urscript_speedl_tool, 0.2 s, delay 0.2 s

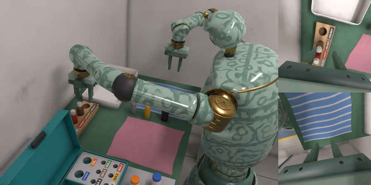R 215 744 1228, -2 100 -7, -94 1 34, 38. L -206 749 957, -1 100 -3, 95 0 -31, 52. Base. Camera 869, 3 60 80, 100 -5 0

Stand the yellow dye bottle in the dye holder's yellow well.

speedl(in_tool([0.000, 0.000, 0.000, 0.00, 0.00, 0.00]), a=5) # right
rq_move(167) # right
speedl(in_tool([0.091, 0.208, -0.004, 0.01, -0.20, 0.01]), a=5) # left
rq_move(134) # left
set_base([0.000, 0.000, 0.00])
